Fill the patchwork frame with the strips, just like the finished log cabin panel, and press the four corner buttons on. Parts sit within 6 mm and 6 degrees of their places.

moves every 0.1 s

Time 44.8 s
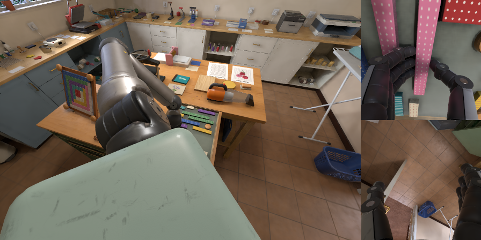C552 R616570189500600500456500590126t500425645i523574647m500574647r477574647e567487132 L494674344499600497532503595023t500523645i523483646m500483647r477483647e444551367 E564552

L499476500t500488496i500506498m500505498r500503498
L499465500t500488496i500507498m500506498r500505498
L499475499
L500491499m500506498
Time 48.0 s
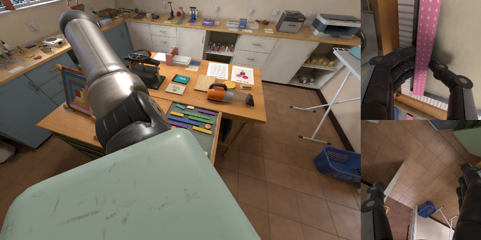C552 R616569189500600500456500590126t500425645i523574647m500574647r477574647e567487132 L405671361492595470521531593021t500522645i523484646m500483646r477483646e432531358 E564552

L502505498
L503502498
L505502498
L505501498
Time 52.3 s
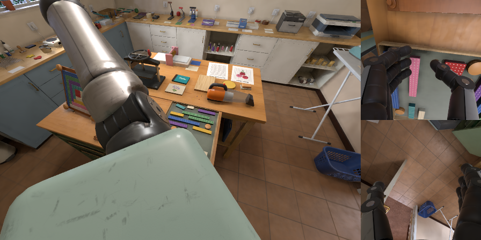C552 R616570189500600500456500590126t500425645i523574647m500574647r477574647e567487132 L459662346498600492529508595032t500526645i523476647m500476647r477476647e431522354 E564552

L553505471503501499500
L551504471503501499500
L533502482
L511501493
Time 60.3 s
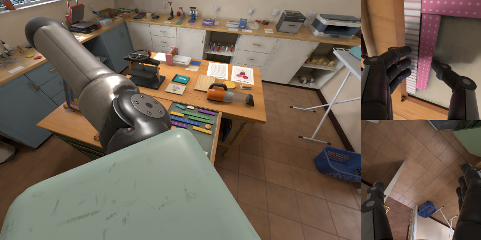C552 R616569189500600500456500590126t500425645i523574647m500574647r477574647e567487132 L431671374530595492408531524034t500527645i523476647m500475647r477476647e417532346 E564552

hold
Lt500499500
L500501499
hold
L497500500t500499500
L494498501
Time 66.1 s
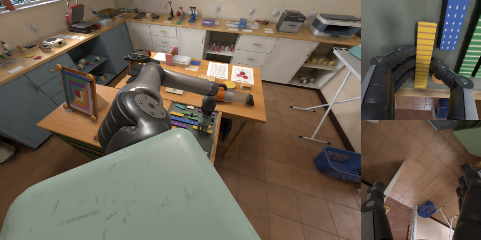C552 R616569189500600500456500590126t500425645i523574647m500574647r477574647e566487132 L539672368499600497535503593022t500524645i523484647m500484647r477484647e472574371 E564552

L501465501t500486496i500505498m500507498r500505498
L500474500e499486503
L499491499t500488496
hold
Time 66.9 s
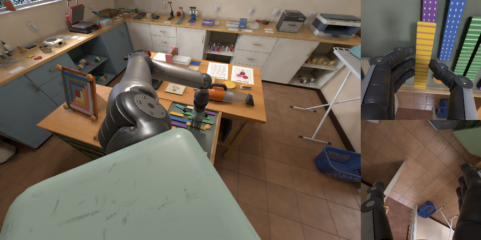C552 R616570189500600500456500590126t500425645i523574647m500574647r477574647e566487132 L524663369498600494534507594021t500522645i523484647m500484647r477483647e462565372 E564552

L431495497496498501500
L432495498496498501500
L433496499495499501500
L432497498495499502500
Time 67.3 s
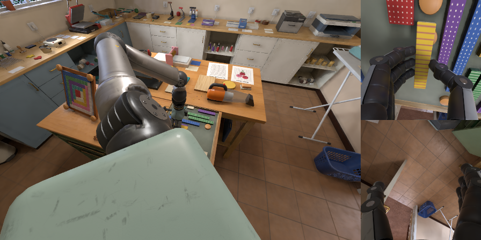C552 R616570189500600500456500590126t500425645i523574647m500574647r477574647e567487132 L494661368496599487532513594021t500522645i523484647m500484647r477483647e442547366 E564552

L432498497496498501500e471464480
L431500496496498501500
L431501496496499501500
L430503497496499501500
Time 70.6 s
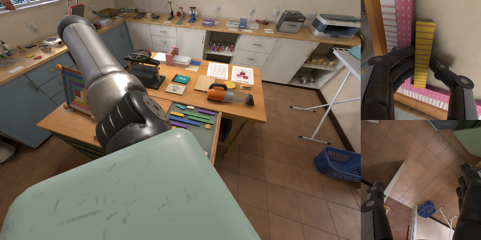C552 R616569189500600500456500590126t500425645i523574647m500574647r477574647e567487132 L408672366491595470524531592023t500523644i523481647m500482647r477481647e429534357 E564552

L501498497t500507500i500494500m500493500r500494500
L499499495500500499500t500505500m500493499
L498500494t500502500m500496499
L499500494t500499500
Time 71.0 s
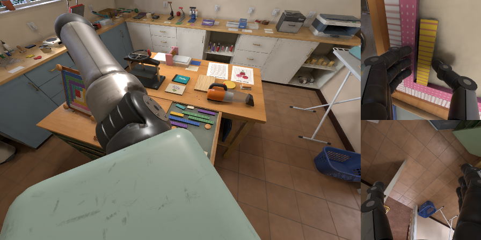C552 R616569189500600500456500590126t500425645i523574647m500574647r477574647e567487132 L408671365492595470524531592035t500528645i523476647m500475647r477476647e429532356 E564552

L499500495
L500501495
L500501497
hold
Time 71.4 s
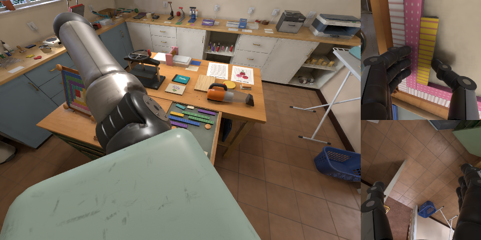C552 R616569189500600500456500590126t500425645i523574647m500574647r477574647e567487132 L409671363492595470524531592034t500527645i523475647m500475646r477475647e428532356 E564552

hold
L500500503
L501499505
L502492504
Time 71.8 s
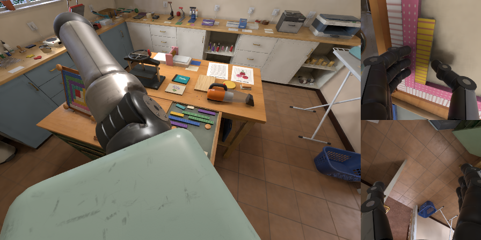C552 R616569189500600500456500590126t500425645i523574647m500574647r477574647e567487132 L409670364492595470524531592034t500527645i523475647m500475646r477475647e429532356 E564552

L501485501501500500500
L499480497507500498500
L499480494511500497500
L499488495509500498500
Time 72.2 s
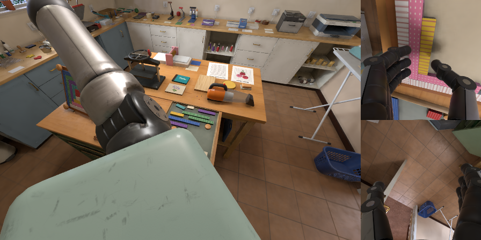C552 R616569189500600500456500590126t500425645i523574647m500574647r477574647e567487133 L409662364494598480525521595034t500527645i523475647m500475646r477475647e425522350 E564552

L500497498
hold
hold
hold
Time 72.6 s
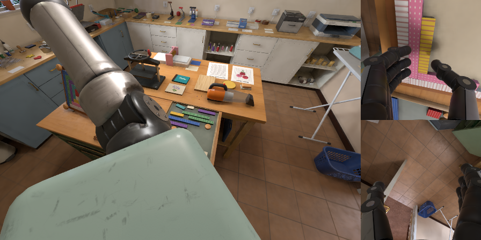C552 R616569189500600500456500590126t500425645i523574647m500574647r477574647e567487132 L409662364495598481525519595034t500527645i523475647m500475646r477475647e424521348 E564552

hold
L523499511501500499500i500501499r500501499e500500500
L547498524502501499500t500496499i500503499m500502500r500503499e503500503
L559499529503501499500t500499500i500501500m500501500r500501500e507504508
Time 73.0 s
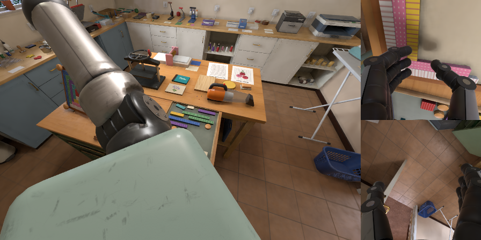C552 R616569189500600500456500590126t500425645i523574647m500574647r477574647e567487133 L422661371496599484526517595032t500526644i523477646m500476646r477477646e425521349 E564552

L560500527503501499500t500499500i500501500e509507511
L560500526503501499500i500499500e508511512
L560500526503501499500e509516514
L557503525503501499500e512519516
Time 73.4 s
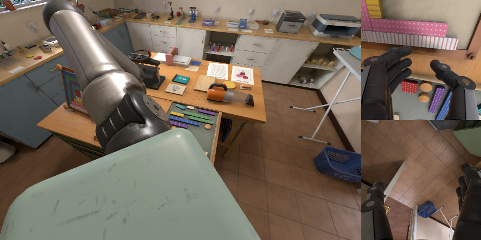C552 R616570189500600500456500590126t500425645i523574647m500574647r477574647e567487132 L448661382497599488527512595032t500526644i523476646m500476646r477476647e428526354 E564552

L555505525503501499500e512523516
L554505527503501500500
L557504529503501499500
L557504528503501499500
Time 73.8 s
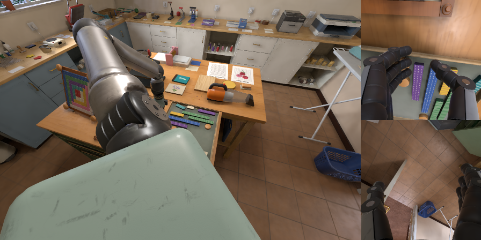C552 R616569189500600500456500590126t500425645i523574647m500574647r477574647e567487132 L472663394498600492529508595032t500526644i523476646m500476646r477476647e435536361 E564552

L558504528503501499500
L556505526503501499500
L551504523503501499500
L532502513
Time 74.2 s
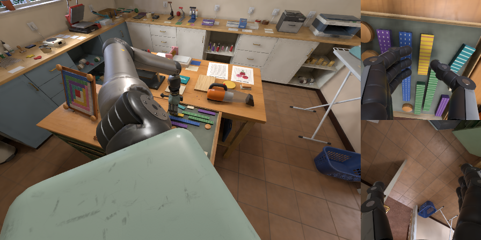C552 R616570189500600500456500590126t500425645i523574647m500574647r477574647e567487132 L495664404500600496530504595032t500526644i523476646m500476646r477476647e446551368 E564552

L511501504
hold
hold
hold
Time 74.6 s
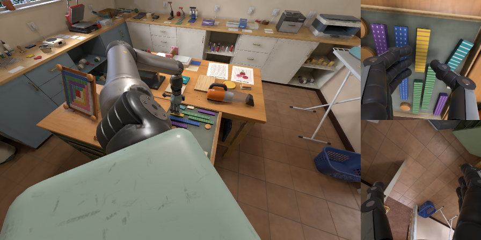C552 R616570189500600500456500590126t500425645i523574647m500574647r477574647e567487132 L496664405499600496530504595032t500526644i523476646m500476646r477476647e448553369 E564552

hold
L499511499500501500500
L499520499
L498519498
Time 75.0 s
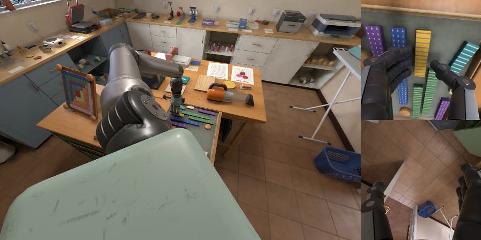C552 R616570189500600500456500590126t500425645i523574647m500574647r477574647e567487132 L496670405499600496531504595032t500526644i523476646m500476646r477476647e449555369 E564552

L498512499
L500509499
L501508499501500500500
L500508499
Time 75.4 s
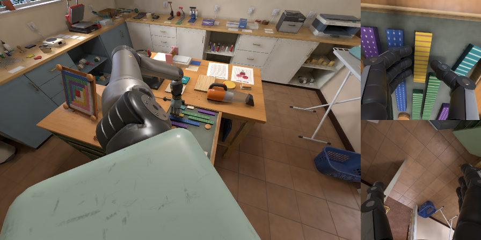C552 R616570189500600500456500590126t500425645i523574647m500574647r477574647e567487132 L496673405499600496531504595032t500526644i523476646m500476646r477476647e451558369 E564552

L499508499
L499507499r500499500
hold
hold
Lt500500501i500501500m500501500r500501500
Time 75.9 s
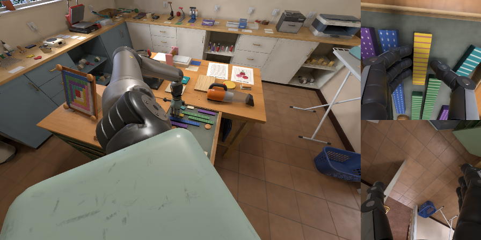C552 R616570189500600500456500590126t500425645i523574647m500574647r477574647e567487132 L496675405499600497531503595031t500525644i523476646m500477646r477477646e451559370 E564552

Lt500497501i500504500m500504500r500504500
hold
Lt500496500i500504500m500504500r500505500
Lt500495500i500504500m500505500r500505500
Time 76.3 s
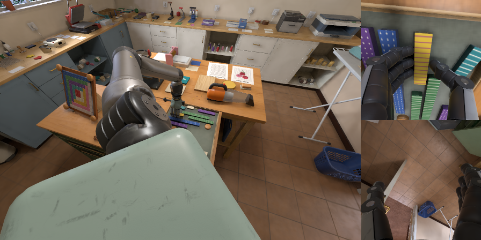C552 R616570189500600500456500590126t500425645i523574647m500574647r477574647e567487132 L496675405499600498531503595025t500524645i523480646m500481646r477481646e451558369 E564552

Li500504500r500505500
Lt500498500i500504500m500505500r500505500
Lt500499500i500499500m500501500r500501500
Lt500494498i500501499m500501499r500501499
Lt500490497i500503499m500503499r500503499
L499503498t500487496i500505498m500505498r500505498
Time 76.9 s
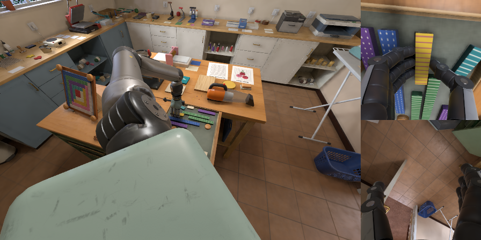C552 R616570189500600500456500590126t500425645i523574647m500574647r477574647e567487132 L496675405499600498531502595022t500523645i523482646m500483646r477483647e451558369 E564552

L499499498t500489496
L499493498
L500477498t500490497i500505499
L500465497
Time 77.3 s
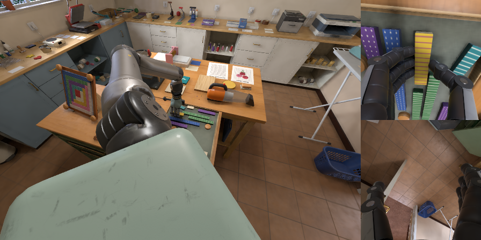C552 R616569189500600500456500590126t500425645i523574647m500574647r477574647e567487132 L496670404499600497531503595021t500522644i523482646m500483646r477483647e449556369 E564552

L500474498r500506498
L499491499
hold
hold
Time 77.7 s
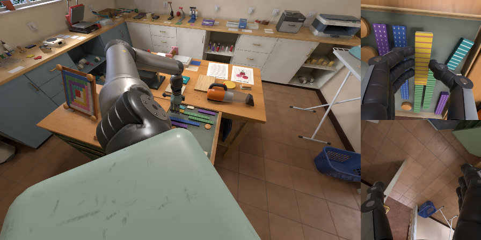C552 R616570189500600500456500590126t500425645i523574647m500574647r477574647e567487132 L496664404499600497531503595021t500522645i523482646m500483646r477484646e447553369 E564552

L483499493498489500500
L465497486496478501500
L454496483495474501500
L454498484495474500500e479475488
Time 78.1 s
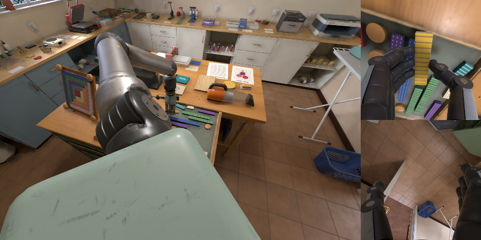C552 R616570189500600500456500590126t500425645i523574647m500574647r477574647e567487132 L484663400499600492506508599021t500522645i523482646m500483646r477484646e442545366 E564552

L456497485495473499500e478477486
L459496485495473498500
L459497486496474498500
L457499486496474498500
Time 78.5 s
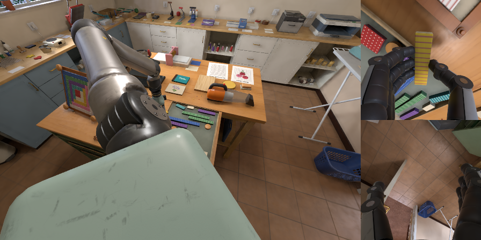C552 R616570189500600500456500590126t500425645i523574647m500574647r477574647e567487132 L466661394506599486467515593021t500522645i523482646m500483646r477484646e433536360 E564552

L457500486496473498500
L456501484496473497500
L456503484496474497500
L455504484497474497500e479497481
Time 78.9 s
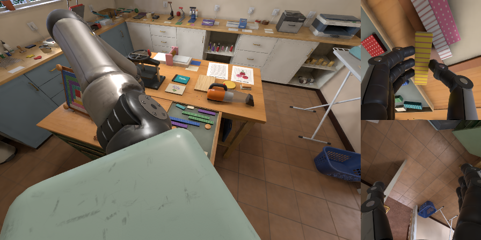C552 R616570189500600500456500590126t500425645i523574647m500574647r477574647e567487132 L450661388514598484437521575021t500522645i523482646m500483646r477484646e426530353 E564552

L456504484497474496500
L456504483498473495500
L456505483498474496500
L459506485499476496500
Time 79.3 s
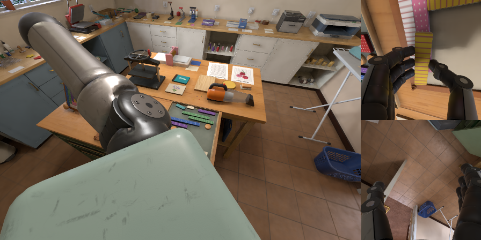C552 R616569189500600500456500590126t500425645i523574647m500574647r477574647e567487132 L429663381527596489413529539021t500522645i523482646m500483646r477484646e416530343 E564552

L475504491499485498500
L492502497500495499500
L500501500
hold
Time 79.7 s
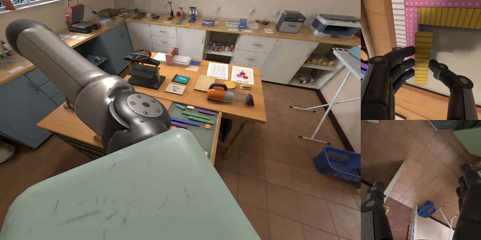C552 R616569189500600500456500590126t500425645i523574647m500574647r477574647e567487132 L422664379530595492409531527021t500522645i523482646m500483646r477484646e412532339 E564552

hold
hold
L499511499
L500520499
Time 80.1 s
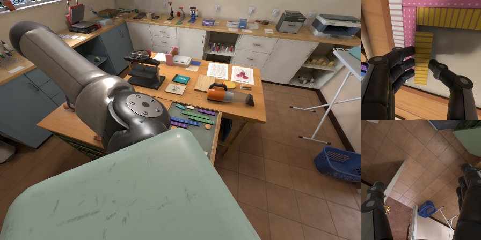C552 R616570189500600500456500590126t500425645i523574647m500574647r477574647e567487133 L422667379530595492409531527021t500522645i523482646m500483646r477484646e412533340 E564552

L501520500
L500515499
L499509497
L499505496
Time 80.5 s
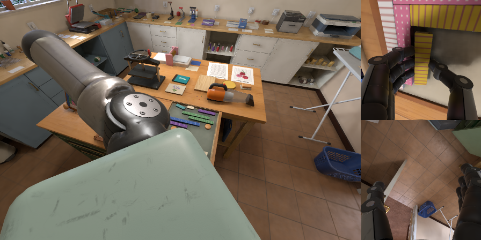C552 R616569189500600500456500590126t500425645i523574647m500574647r477574647e567487132 L422672378530595493409531527021t500521644i523482647m500483646r477484646e413538342 E564552

L498503494
L499502493t500491498i500506498m500506498
L499502494
L499502496t500494498i500505498m500505498r500505498
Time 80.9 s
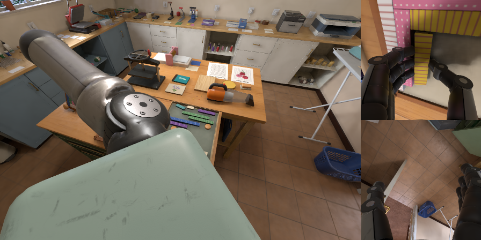C552 R616570189500600500456500590126t500425645i523574647m500574647r477574647e567487132 L422672377530595493409531528021t500521644i523482647m500483646r477483647e412537341 E564552

L498502497t500498499i500502499m500502499r500502499
L498501497t500501500i500499500m500499500r500499500
hold
L499500499t500501500i500499500m500499500r500499500
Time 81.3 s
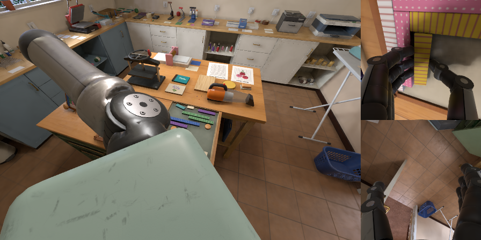C552 R616570189500600500456500590126t500425645i523574647m500574647r477574647e567487132 L422672377530595493409531527023t500522644i523481647m500481647r477482647e412537341 E564552

L499498499t500502500i500499500m500499500r500499500
L500497498t500504500i500497500m500497500r500497500
L502498498499498500500t500505500i500496500m500496500r500496500
L504500498499497500500t500503500i500496500m500495500r500496500
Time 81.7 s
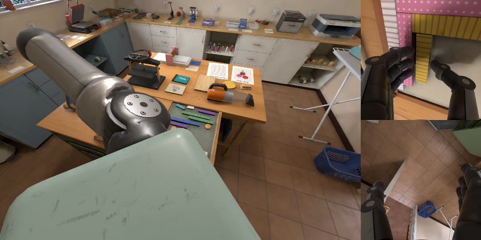C552 R616569189500600500456500590126t500425645i523574647m500574647r477574647e567487132 L422671376530595492408531525030t500526644i523477647m500478647r477479647e412536341 E564552

L505501498i500497500r500496500
L505501498
L504500497
L504500497
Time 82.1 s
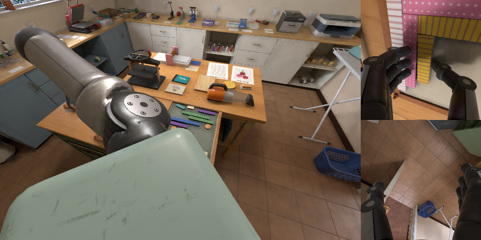C552 R616569189500600500456500590126t500425645i523574647m500574647r477574647e567487132 L424671375530595492408531524034t500527644i523475647m500475647r477476647e412536340 E564552

hold
hold
hold
L497500500t500499501
L494498501
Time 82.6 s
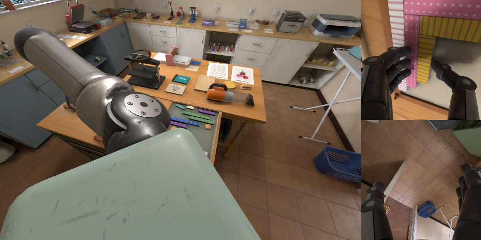C552 R616569189500600500456500590126t500425645i523574647m500574647r477574647e567487132 L424671375530595492408531524034t500527645i523475647m500475647r477476647e412536340 E564552

L494491501
L497484501500500501500
L501480499501499507500
L505482498503500512500
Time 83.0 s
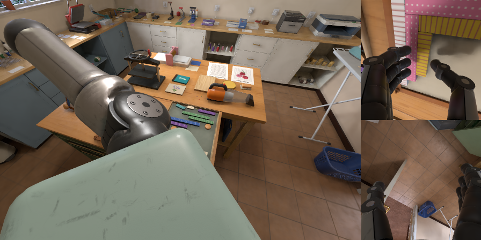C552 R616569189500600500456500590126t500425645i523574647m500574647r477574647e567487132 L423665376526596493407527524033t500526645i523475647m500475647r477476647e412530338 E564552

L504488499502500509500
L501496500501500503500t500501500
L499501500
hold
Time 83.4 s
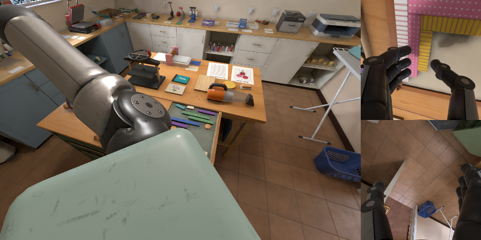C552 R616570189500600500456500590126t500425645i523574647m500574647r477574647e567487132 L423662376519598496405519525033t500526645i523475647m500475647r477476647e413525338 E564552

hold
hold
L524500490500510501500t500499500i500501500m500501500e503496502
L548499480501521502500e509491507
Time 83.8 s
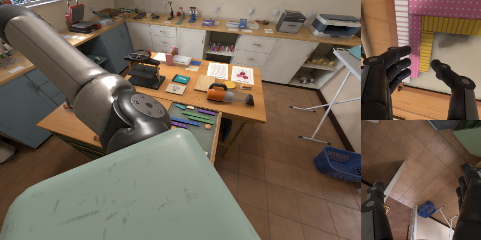C552 R616569189500600500456500590126t500425645i523574647m500574647r477574647e567487132 L427662374518598495407519530034t500527645i523475647m500475647r477476647e414525338 E564552

L560500475501526503500e512494512
L560502474501526503500
L559502477501525502500
L559501481501525501500
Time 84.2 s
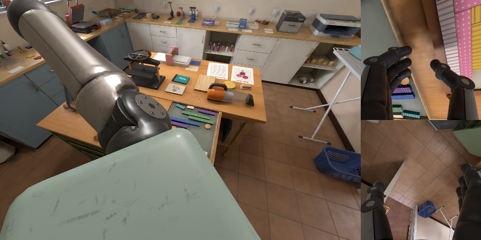C552 R616569189500600500456500590126t500425645i523574647m500574647r477574647e567487133 L452662364511599491424514563032t500526645i523476647m500476647r477476647e419524345 E564552

L561501487501526501500
L562501492502526502500
L563501495502525502500
L563500495502524501500
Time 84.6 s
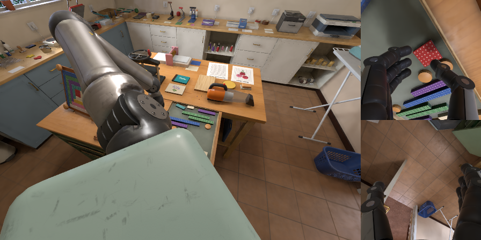C552 R616569189500600500456500590126t500425645i523574647m500574647r477574647e567487132 L479662359505599490453511588032t500526645i523476647m500476647r477476647e429532356 E564552

L564500491502523500500
L563501485502522500500
L560503478502522501500
L556504472502522501500
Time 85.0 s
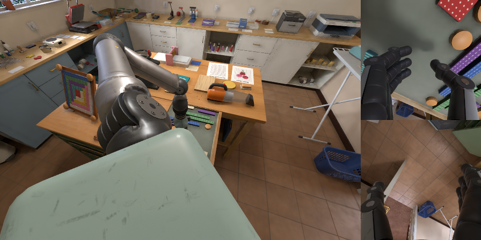C552 R616569189500600500456500590126t500425645i523574647m500574647r477574647e567487132 L506662353501600492486508599032t500526645i523476647m500476647r477476647e444550367 E564552

L552506467502521500500
L550507460502522500500e557541512
L542507455503523500500
L534506454503522499500
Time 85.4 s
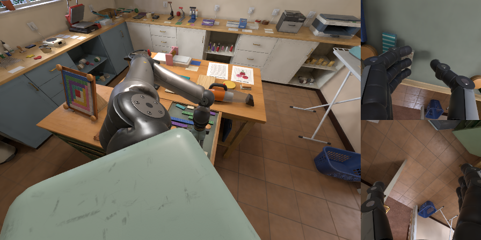C552 R616569189500600500456500590126t500425645i523574647m500574647r477574647e567487132 L525664339499600494515506599032t500526645i523476647m500476647r477476647e468568372 E564552

L518505469501513500500e536518499
L505502488500505500500e515503500
hold
L498501500
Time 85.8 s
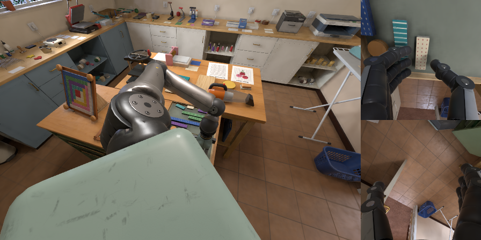C552 R616570189500600500456500590126t500425645i523574647m500574647r477574647e566487132 L532666329499600496531504595032t500526645i523476647m500476647r477476647e477572372 E564552

hold
hold
L499509499
L498517499
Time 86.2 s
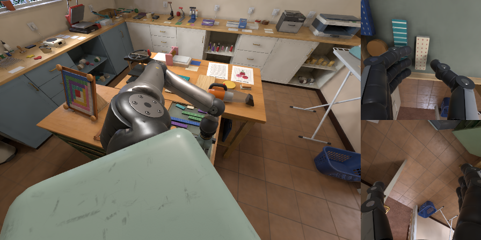C552 R616570189500600500456500590126t500425645i523574647m500574647r477574647e566487132 L532667329499600496531504595032t500526645i523476647m500476647r477476647e477573372 E564552

L498517499
L500512500
L501509500
L500508500
